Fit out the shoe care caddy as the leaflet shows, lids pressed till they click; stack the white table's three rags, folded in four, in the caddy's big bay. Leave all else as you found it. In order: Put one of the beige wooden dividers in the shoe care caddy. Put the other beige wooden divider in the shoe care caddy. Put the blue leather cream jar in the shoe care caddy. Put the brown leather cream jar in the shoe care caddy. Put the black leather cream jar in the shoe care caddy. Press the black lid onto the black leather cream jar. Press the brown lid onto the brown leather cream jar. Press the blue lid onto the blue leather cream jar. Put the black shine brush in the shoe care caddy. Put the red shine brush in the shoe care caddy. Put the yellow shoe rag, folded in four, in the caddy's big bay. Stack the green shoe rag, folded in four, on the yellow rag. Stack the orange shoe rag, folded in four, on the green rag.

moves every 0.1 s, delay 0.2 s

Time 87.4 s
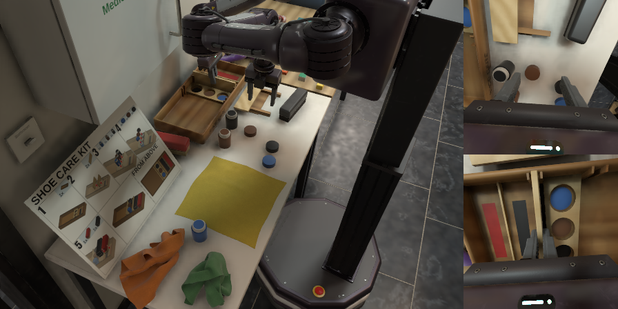C548 R485747566513599494459500409007e540641550 L526727514500600500593500463068e485630461

hold
hold
R503498498500500500515
hold
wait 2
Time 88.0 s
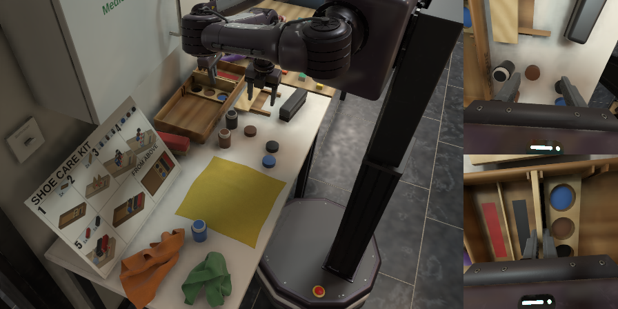C548 R485747566513599494459500409007e540640550 L526727514500600500593500463068e485630461

hold
hold
hold
hold
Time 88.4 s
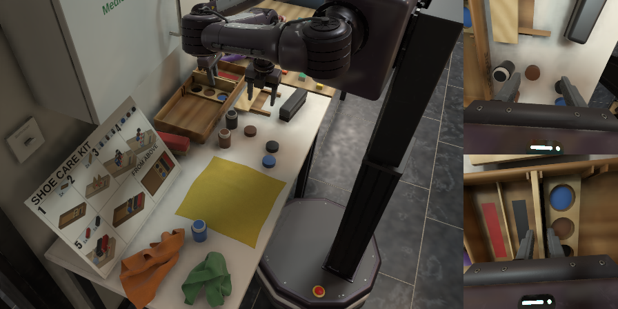C548 R485747566513599494459500409022e540640550 L526727514500600500593500463068e485630461

hold
hold
R505498498
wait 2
R504498499
hold
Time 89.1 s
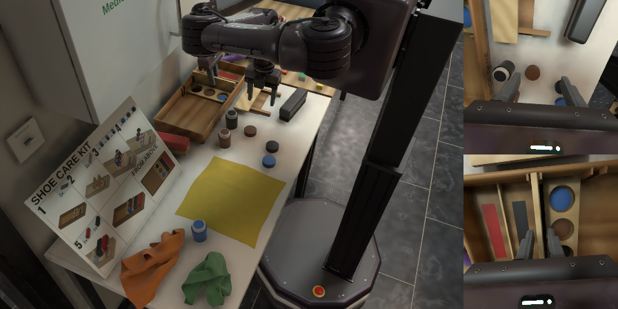C548 R485747566513599494459500409022e541640551 L526727514500600500593500463068e485630461

R503498499 L501499499500500500503
hold
R503497498 L501500501
R503494498 L502502504
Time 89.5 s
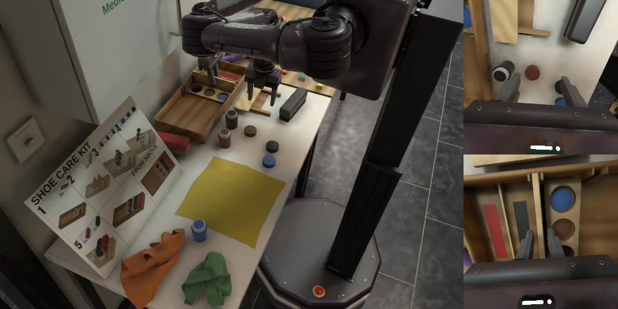C548 R485747566513599494459500409022e541640552 L526727514500600500593500463068e485630461

R503490499 L503504507500500500497
R503485500 L504505510
R503482499 L505506512
R503480499 L505507513500501500500
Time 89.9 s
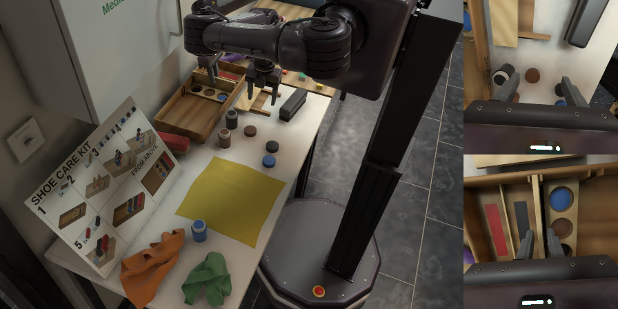C548 R485744566513599494459500409022e541638554 L527728517500600500593500463071e486631463

R505480500501500500505 L504507513
R507480503 L503506513
R510481506500499501500 L503506514
R512481509501498502500 L502506514
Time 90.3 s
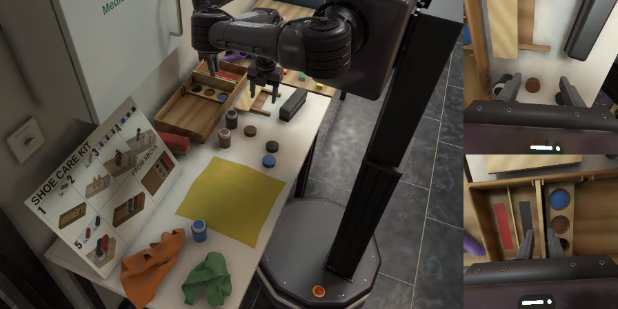C548 R486736566512599495459500409022e543631561 L529731523500600499593500462065e490633468

R515481511501498503505 L501506514
R516481513501498503500 L500506514
R516481514501498503504 L500505514501501500500
R516481513502497503500e519484518 L499505514
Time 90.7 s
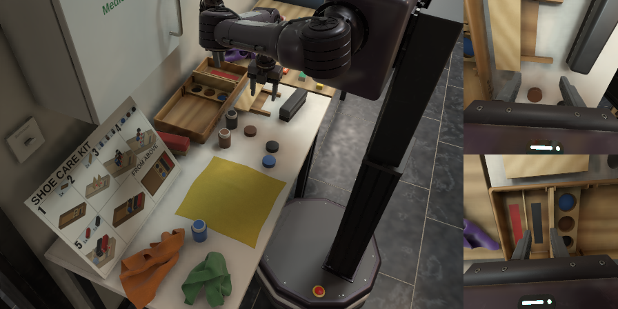C548 R491727571509600496461500408031e550623572 L529734530500600499593500462065e494634472

R515481512502497503503e518484516 L499506514
R515481512501498503500e520487516 L496506512
R517482513501498503500e523489516 L492505510
R516482513501498504500e522488513 L488504509
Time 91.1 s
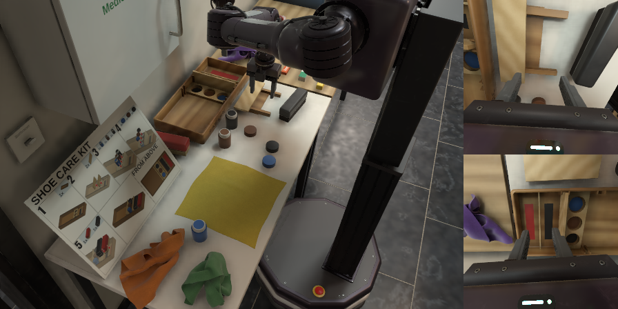C548 R498719578503600499465500406038e560616582 L529737537500600500592500461065e499636477

R516482513502498504500e523488512 L485504507
R517482512502497503500e523491511 L483504506
R517482512501497503505 L483504506
R517482512501497504500 L484504506
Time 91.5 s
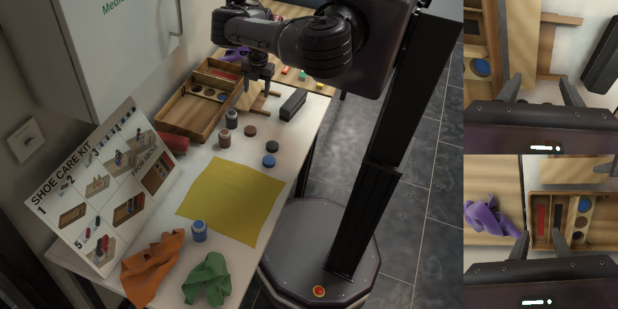C548 R505712584497600501468500405038e572610589 L523740541500600500592500461065e501636479

R518483512501497504500 L486505505
R517483512501497504500 L490507503
R516484511501498504505 L495509501
R513487508501498503497 L498509499
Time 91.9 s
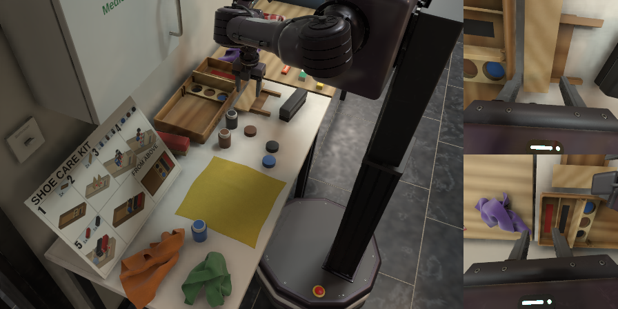C548 R513704590491600502473500404041e586607594 L516742544500600500592500461065e503637480

R510490505501498502500 L500507498
R506493502 L500505498
R503497501
L500500499e503505501
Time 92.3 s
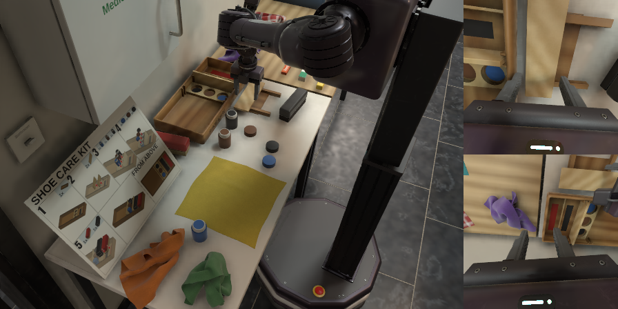C548 R518699594487599503476500403040e596605596 L515746545500600500592500461065e505639481

hold
hold
hold
hold
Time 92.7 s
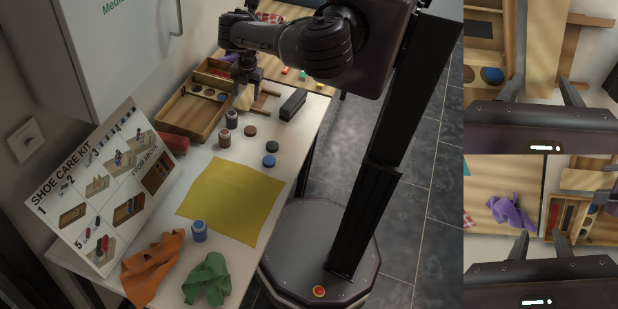C548 R518699595487599503476500403040e597606596 L515747545500600500592500461065e505641480

hold
hold
R500499498
R499499498 L500499497
R498500498
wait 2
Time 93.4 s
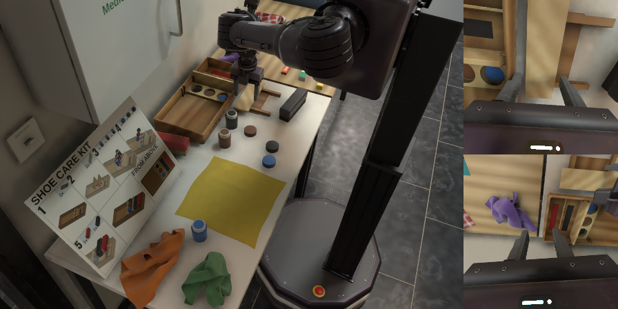C548 R518699595487599503476500403040e597606596 L515747544500600500592500461065e505641480

hold
L500500498
L500502498
L501506498
L501510499
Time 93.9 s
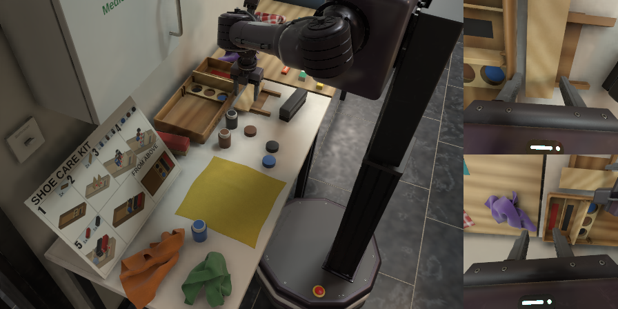C548 R517699594487599503476500403040e597606596 L515747544500600500592500461065e505641480

L501511499
L501510498500501500500
L500507498e508510501
L500504498e506510499
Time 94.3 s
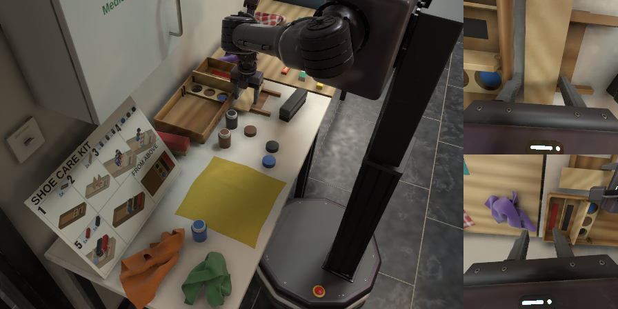C548 R517699594487599503476500403040e597606596 L515752544500600500592500461065e507643481

hold
hold
hold
L501499499500500501495
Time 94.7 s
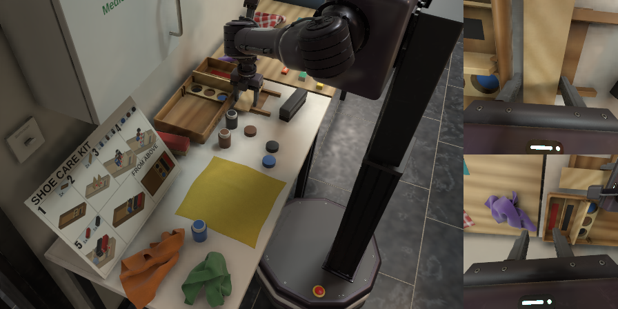C548 R517699594487599503476500403040e597606596 L515754544500600500592500460065e509646480

hold
hold
hold
hold
L500499498500500500495
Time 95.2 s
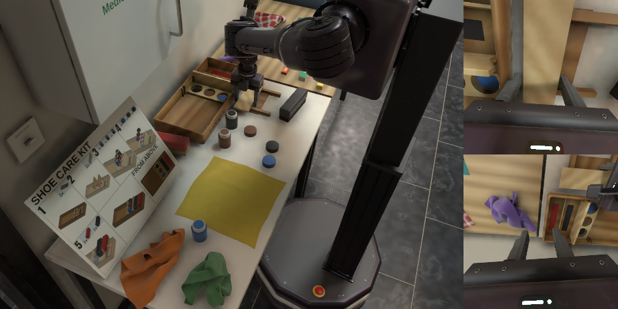C548 R517699594487599503476500403040e597606596 L515754544499600500592500460065e509646481

hold
L501499498500500500495
hold
L500499498500500500495
hold
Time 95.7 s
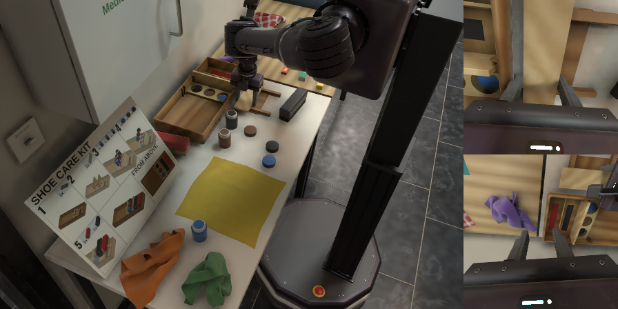C548 R517699594487599503476500403040e597606596 L515754544499600500592500460057e509646481

hold
L500498498
L500495498
R500498498 L501489499
L501483498501499500500
R501497497 L502476496501496500500
R501497496 L503472494500493499500
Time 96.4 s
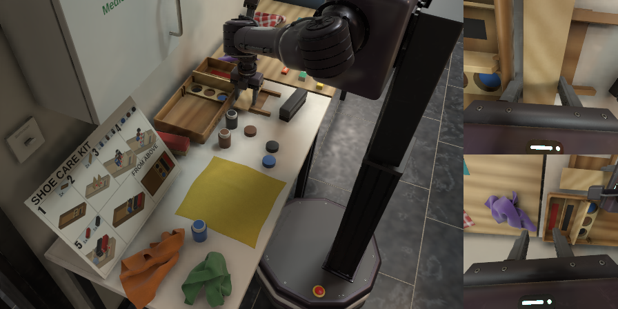C548 R517699594487599503476500403040e596606596 L515751544499600499592500461057e508645480

R501496495 L506469492500489499500
R501496495500499500500 L508469490500487499500
R501496495 L507474491501487498500
R500496495 L506480493502487496500
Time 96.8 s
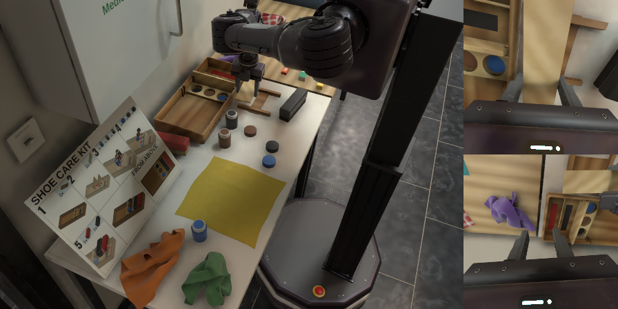C548 R517698593487599503476500403040e597605596 L516740543500600500596500471057e500640477

R500496494501499500500 L504487495504489493500
R500496492e496496499 L503493497506491491500
R500497489e496497499 L503496498507491490500
R501497487500500499500e495498499 L504496498508491489500
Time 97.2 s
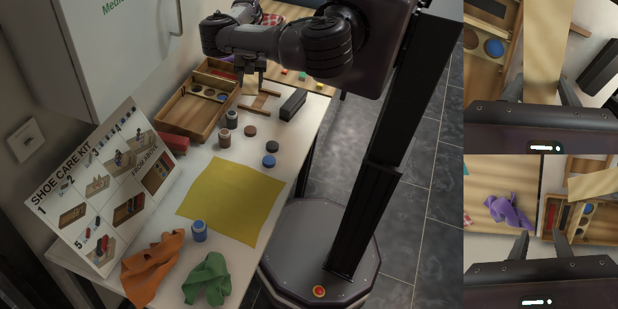C548 R518697592487599504477500403040e597605596 L518731540506600504599495490057e494638470

R502497486e492498498 L504496498508491489500
R501497485499499499500 L503495499508492489500
R501497484499499498500 L502496499508492489500
R501497484 L502496499507491490500
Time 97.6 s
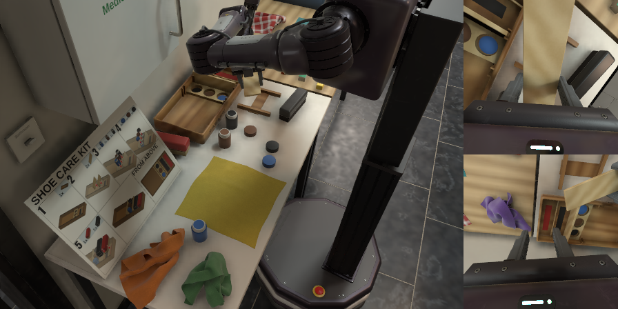C548 R517696587488599504477501403040e595603595 L520729540520596517598479502057e488643458

R500497484500500499500 L502495499507491490500
R500497485500500499500 L502495499508491490500
R500498484500499499500 L502495499508491489500
R500498484500499499503 L502495498508492489500
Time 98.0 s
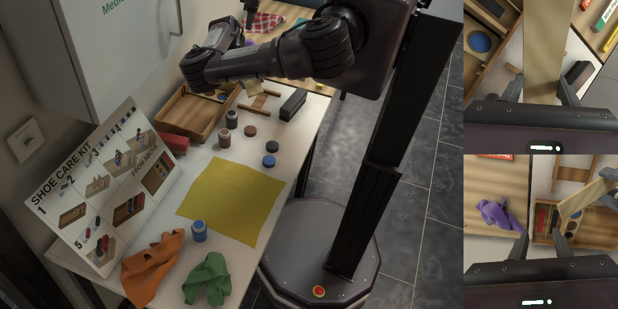C548 R517695580490599503478500402040e593603595 L520728540532590531592463512057e485648447

R499499484500500499500 L501496498507492490500
R498500483499500498500 L501495499507491490500
R498500482499500498495 L502495499508491490500
R498501482500500499494 L501495498508491489500
